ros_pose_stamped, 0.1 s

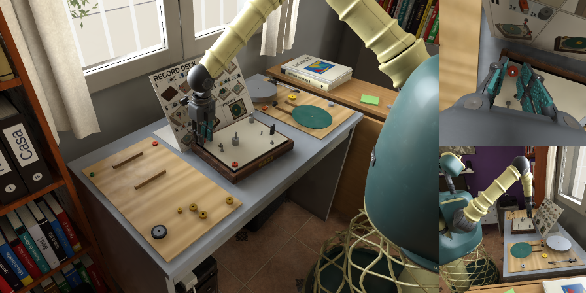R 746 -64 75, 3 -3 -100, -49 -87 1, 28. Base. Camera 383 780 734, 26 -75 -61, -95 -33 -1
pose: {position: {x: 0.7458, y: -0.0640, z: 0.0750}, orientation: {x: 0.968, y: -0.251, z: 0.019, w: 0.010}}
gripper: {position: 0.0277}
base: {forward: 0.0000, left: 0.0000, turn_left: 0.000}

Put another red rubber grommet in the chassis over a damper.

pose: {position: {x: 0.7324, y: -0.0558, z: 0.0947}, orientation: {x: 0.968, y: -0.251, z: 0.019, w: 0.013}}
base: {forward: 0.0002, left: 0.0000, turn_left: 0.000}
